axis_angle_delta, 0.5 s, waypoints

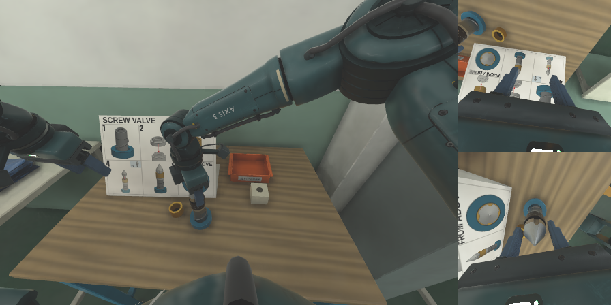R 380 112 138, 1 0 -100, -84 -54 -1, 50. L 364 352 236, 34 -3 -94, 8 100 0, 63. Base. Camera 116 4 495, 79 4 -61, 5 -100 0

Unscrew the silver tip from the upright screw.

right position: 0.0 0.0 0.1; rotation: 0.03 0.11 0.99 0.4; gripper: 2.9
left position: 0.0 0.0 0.0
base: 0.0 0.0 0.0
